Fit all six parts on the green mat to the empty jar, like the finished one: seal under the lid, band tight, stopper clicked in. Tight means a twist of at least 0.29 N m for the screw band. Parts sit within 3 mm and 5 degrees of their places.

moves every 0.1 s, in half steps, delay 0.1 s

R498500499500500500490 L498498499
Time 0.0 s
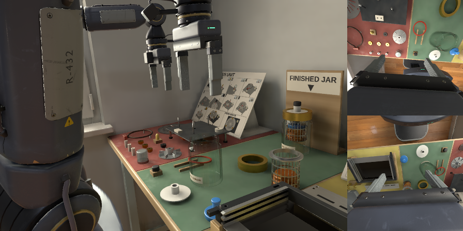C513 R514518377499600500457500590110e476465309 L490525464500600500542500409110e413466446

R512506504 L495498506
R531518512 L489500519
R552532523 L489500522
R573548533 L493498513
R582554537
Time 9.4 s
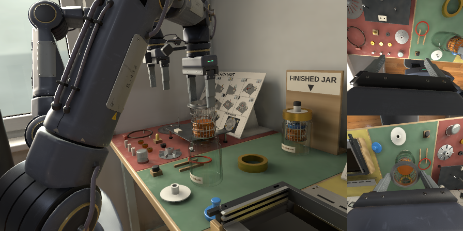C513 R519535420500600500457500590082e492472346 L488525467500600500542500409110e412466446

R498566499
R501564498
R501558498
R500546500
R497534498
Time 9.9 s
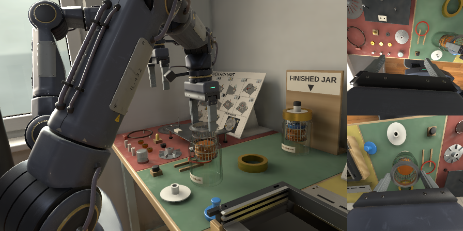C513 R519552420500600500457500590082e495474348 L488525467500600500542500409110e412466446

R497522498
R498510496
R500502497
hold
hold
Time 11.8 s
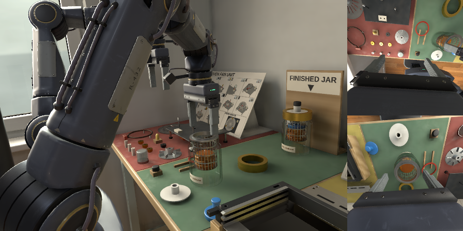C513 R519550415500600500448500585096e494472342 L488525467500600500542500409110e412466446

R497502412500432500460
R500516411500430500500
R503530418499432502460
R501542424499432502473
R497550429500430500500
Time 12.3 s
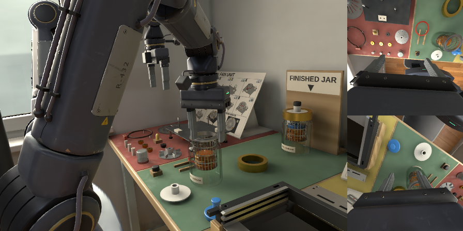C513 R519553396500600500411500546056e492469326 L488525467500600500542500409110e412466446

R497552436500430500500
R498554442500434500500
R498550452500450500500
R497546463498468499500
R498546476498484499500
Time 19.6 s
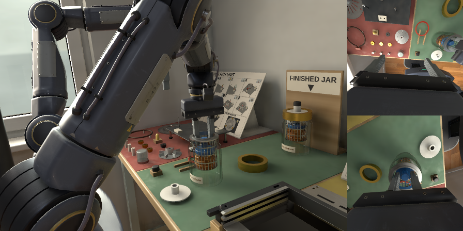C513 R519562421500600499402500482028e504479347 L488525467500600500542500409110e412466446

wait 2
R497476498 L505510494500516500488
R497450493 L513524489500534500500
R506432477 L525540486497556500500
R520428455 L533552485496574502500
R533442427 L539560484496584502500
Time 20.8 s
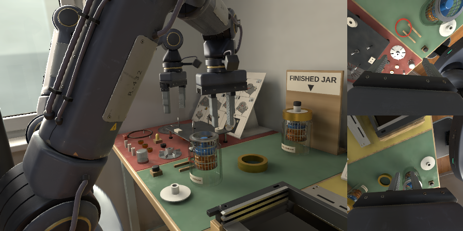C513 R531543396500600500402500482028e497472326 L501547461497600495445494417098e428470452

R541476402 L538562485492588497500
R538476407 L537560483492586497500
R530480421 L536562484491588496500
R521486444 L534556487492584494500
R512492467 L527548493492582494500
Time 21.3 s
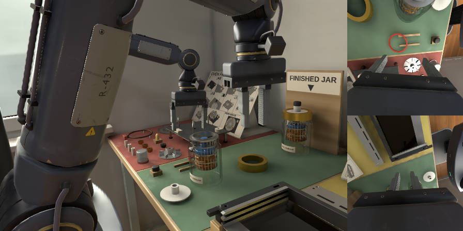C513 R541537372500600500402500482028e491469313 L512563457493599492402492481098e442478459

R505496486 L521536491492572494500
L519540491494550495500
R498498499 L517548490497524498500
L510550490498508499500
L504546491
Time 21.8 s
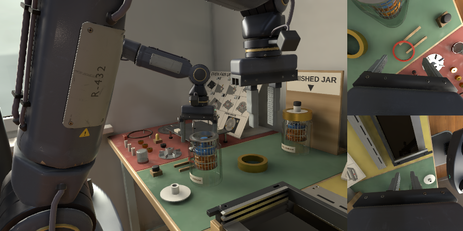C513 R543536368500600499402500482028e490469311 L519577455492599489406496534098e452488464

L498528496
L497512498
hold
hold
hold
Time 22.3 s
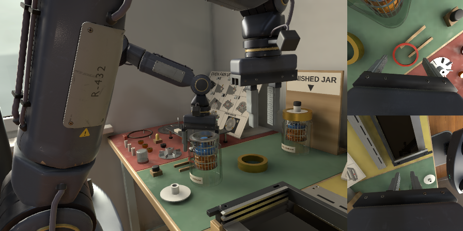C513 R543536368500600499402500482028e490469311 L519583454492599489406496535098e453489464

L497514498500500503500
L494528495
L494530495499500502500
L494522498
L496514499
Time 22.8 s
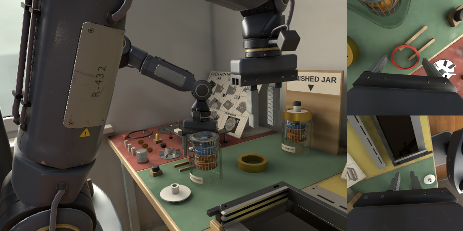C513 R543536368500600499402500482028e490469311 L518588453491599489406495535098e455491465

L497506500
hold
hold
L500498500500500500480
hold
hold
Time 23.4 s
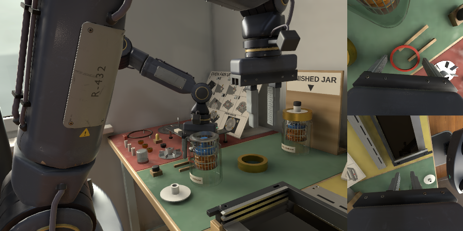C513 R543536368500600499402500482028e490469311 L518589454491599489406495535098e456491465

hold
hold
hold
hold
hold
L497476500500500500494
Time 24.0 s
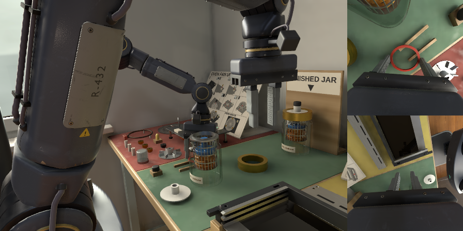C513 R543536368500600499402500482028e490469311 L518589454491599489406495535082e456491465

L498450499
L501424491501500498500
L502412480504500498500
L503402472505500496500
L501398468505500496500
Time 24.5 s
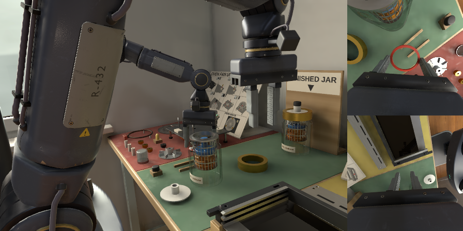C513 R543536368500600499402500482028e490469311 L518576452492599490406496535082e451486463

L496400468505500496500
L495400462506500495500
L496414448506500495500
L499436430506500495500
L502464412505500496500
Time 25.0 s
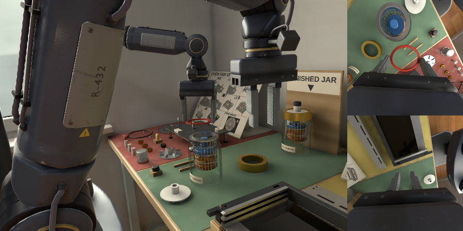C513 R543536368500600499402500482028e490469311 L518549440496600496406498534082e444476453

L504490406505500496500
L503506418505500496500
L501512441502500497500
L496522468
L497528488
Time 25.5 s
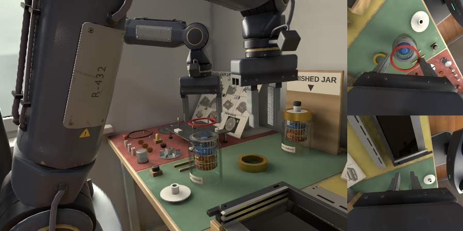C513 R543536368500600499402500482028e490469311 L519547422499600500406499534082e447474447

L497522498
L497510500
hold
hold
hold
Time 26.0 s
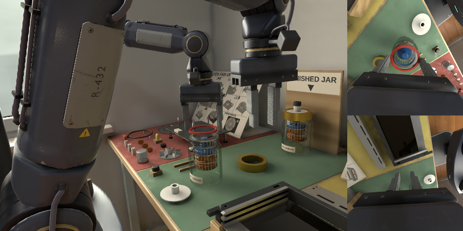C513 R543536368500600499402500482028e490469311 L519552420499600500406500534082e448475447

hold
hold
L499498502
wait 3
L497506500
L497512500
L498516503
L498514503
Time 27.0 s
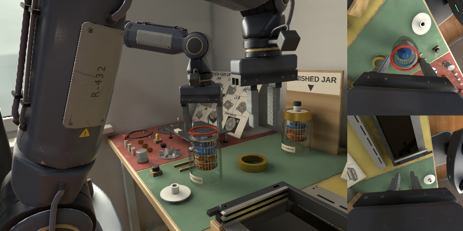C513 R543536368500600499402500482028e490469311 L519553420499600500406500534082e448475448

L498514503
L497510500
L498506499
hold
hold
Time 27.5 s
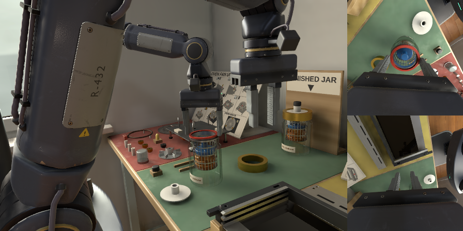C513 R543536368500600499402500482028e490469311 L519556421500600499406500534082e449475448

L498498499
L498490499
L500490497
hold
L500500497
L498504499
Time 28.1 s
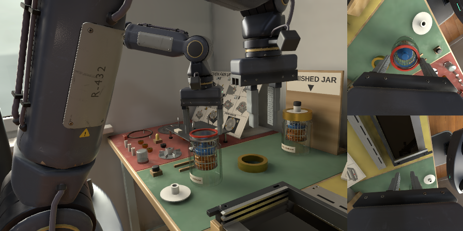C513 R543536368500600499402500482028e490469311 L519555420499600500406500534082e449475448

L497506500
L497508500
hold
hold
hold
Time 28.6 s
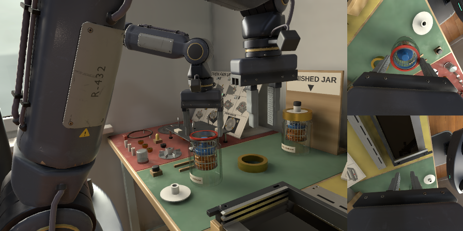C513 R543536368500600499402500482028e490469311 L519556420499600500406499534082e449476448

L499492502
L499484502501500498500
L497486500506500499500
L497494500509500501500
hold
L500504500
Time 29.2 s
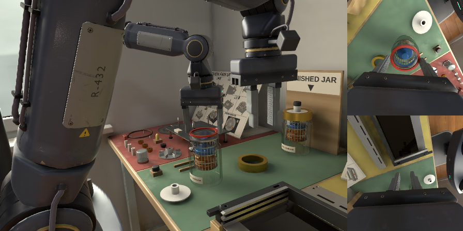C513 R543536368500600499402500482028e490469311 L519554421499600504406498534082e449475446

L498508499
L497510498
L497506500
hold
L497502500
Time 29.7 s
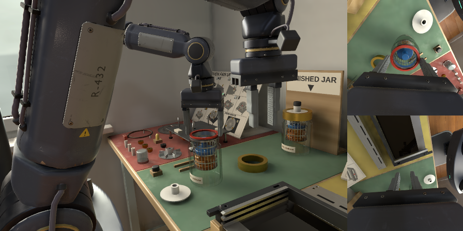C513 R543536368500600499402500482028e490469311 L519556421499600504406498534082e450475447

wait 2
L497496500
L497490500
L498488499
L498494496
L498500496
L497504498
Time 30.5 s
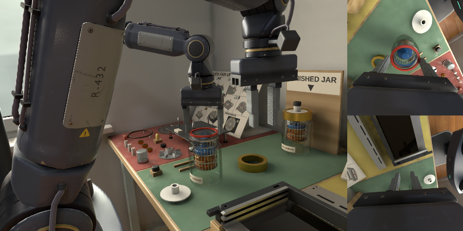C513 R543536368500600499402500482028e490469311 L519554420499600504406498534082e450475446

L498506499
L498508499
hold
L497502500
L497502500500500500500
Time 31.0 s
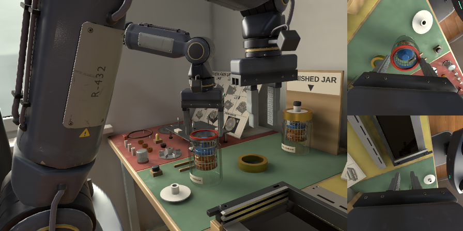C513 R543536368500600499402500482028e490469311 L519556420499600504406497534082e450475446

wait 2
L497494500
L497488500
hold
L496496499
L496500499
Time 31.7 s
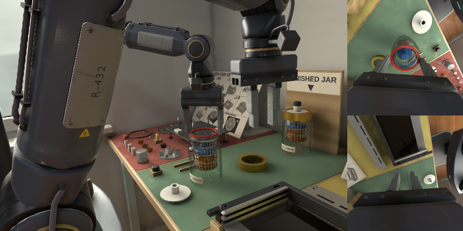C513 R543536368500600499402500482028e490469311 L519554420499600504406497534082e450475446

L497504500
L497506500
L497508500
hold
L498502499
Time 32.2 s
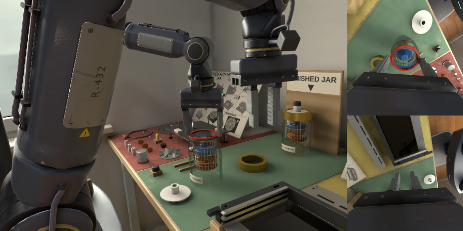C513 R543536368500600499402500482028e490469311 L519556420499600504406497534082e450475446

hold
hold
hold
L497490500
L499484502
hold
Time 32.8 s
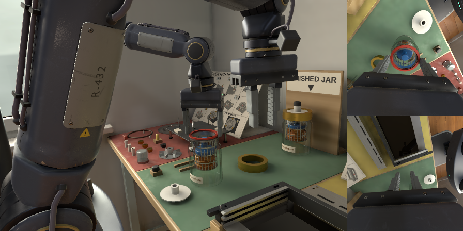C513 R543536368500600499402500482028e490469311 L519555420499600504406497534082e449475446

L499496502
L499500502
L499504502
L497508500
L497510500
hold
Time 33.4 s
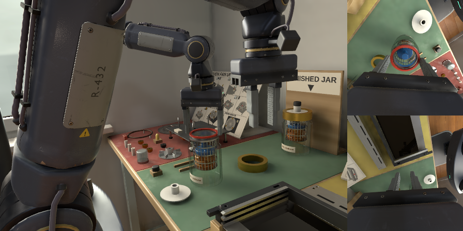C513 R543536368500600499402500482028e490469311 L519555420499600504406497534082e450475446

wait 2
L498500499500500500514
L498500499500500500512
hold
L497498500
hold
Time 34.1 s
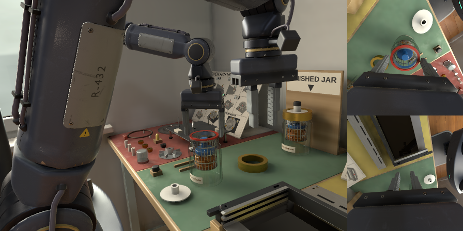C513 R543536368500600499402500482028e490469311 L519556420499600504406497534094e450476446

hold
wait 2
L495476496
L490458493500496500500
L481460486501474498500
L470478481500448497460
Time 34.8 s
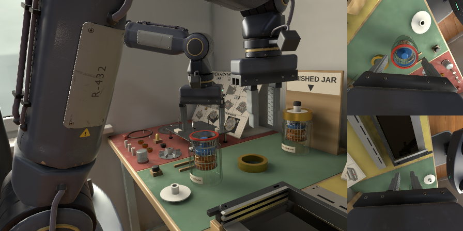C513 R543536368500600499402500482028e490469311 L519552420499600504406497533094e448474446

L459492471500430497460
L453496463500420497460
L446498459500416497460
L445496460498414496470
L447498464498414496500
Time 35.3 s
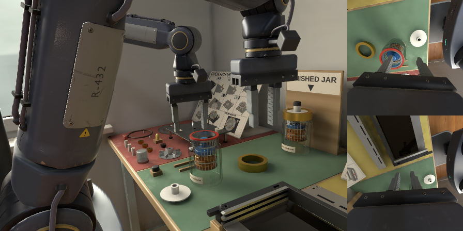C513 R543536368500600499402500482028e490469311 L508549412499600503404500473058e440469441

L449502468500416497500
L457510474498416499500
L466520478498416499500
L477536484498416499500
L487548488498416499500
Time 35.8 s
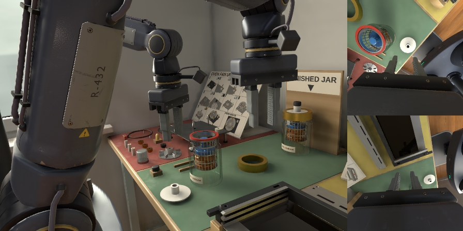C513 R543536368500600499402500482028e490469311 L497551404500600502450501413043e432465437

L494556495498416499500
L497558500498416499500
L497554500498416499500
L498548499498424499500
L497548500500444497500
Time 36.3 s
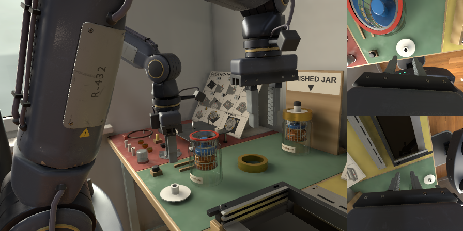C513 R543536368500600499402500482028e490469311 L495567403500600500530501405043e437466432

L499548502500468497500
L499546502
L500542500500496500500
L500528500
hold
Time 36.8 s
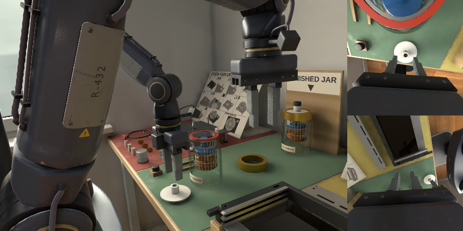C513 R543536368500600499402500482028e490469311 L496579403500600500550500413043e444468429

L497500500
hold
hold
hold
L498512499
L497526498
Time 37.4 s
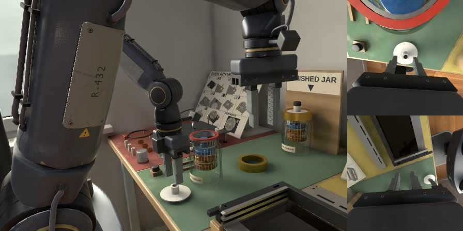C513 R543536368500600499402500482028e490469311 L496579403501600500550500413043e445468429

L497532498
L498528499
L498524499
L497518500
hold
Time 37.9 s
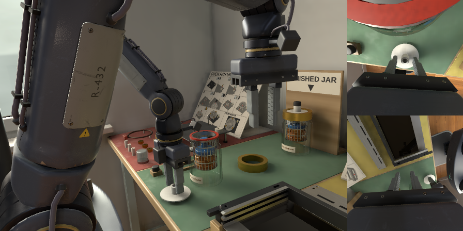C513 R543536368500600499402500482028e490469311 L496586402500600500550500413043e449470427

hold
hold
L498500499500500500471
hold
hold
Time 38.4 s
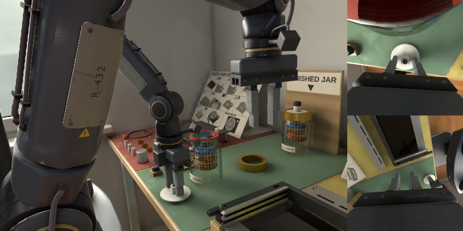C513 R543536368500600499402500482028e490469311 L495588402500600500550500413043e450470427

L499498502
hold
hold
hold
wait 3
L497476500
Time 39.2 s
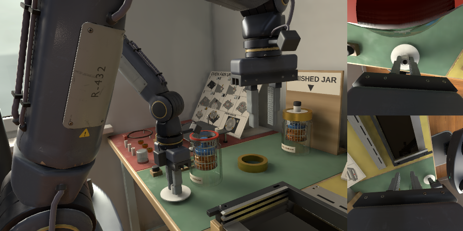C513 R543536368500600499402500482028e490469311 L496588402500600500550500413022e450470427

L499450502
L502424504
L504412508
L507400507
L508398506
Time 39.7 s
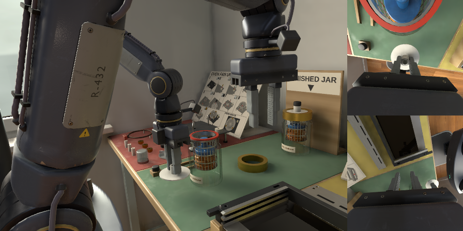C513 R543536368500600499402500482028e490469311 L497568404501600500550500413022e438466431

L510396507
L515396511
L528406523
L544424534
L562454550
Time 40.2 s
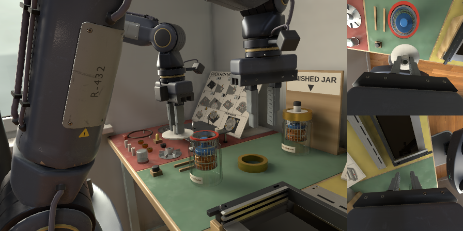C513 R543536368500600499402500482028e490469311 L503544408501600500550500413022e432464433

L574482558500500500500
L570502553
L556510543
L530520524
L512528511
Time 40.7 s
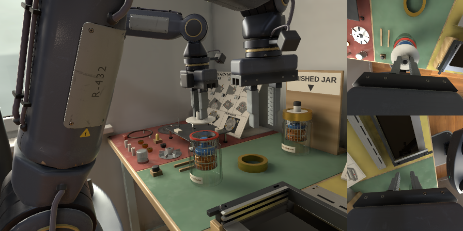C513 R543536368500600499402500482028e490469311 L518543420500600500550500413022e442468434

L503524502
hold
hold
hold
hold
L496512499
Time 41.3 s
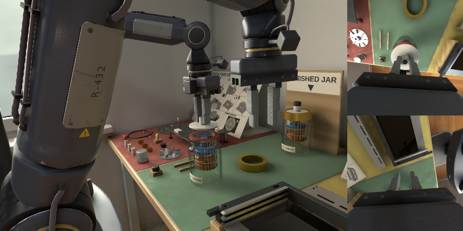C513 R543536368500600499402500482028e490469311 L519547421500600500550500413022e444469434

L496524499
L496526499
L498520499
L498516499
L497514500
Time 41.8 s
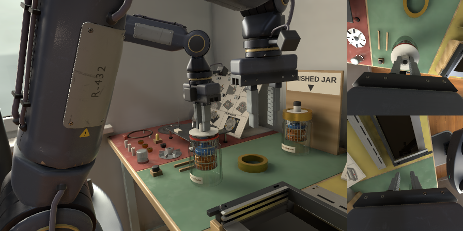C513 R543536368500600499402500482028e490469311 L519552420500600500550500413022e446469434

L497508500
L497504500
hold
hold
L498500499500500500514
L498500499500500500512
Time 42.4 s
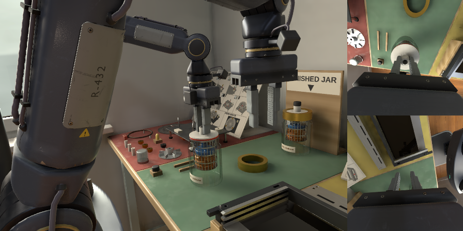C513 R543536368500600499402500482028e490469311 L519554420500600500550500413022e446469434

hold
hold
hold
hold
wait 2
R486504512503486492540 L499474502
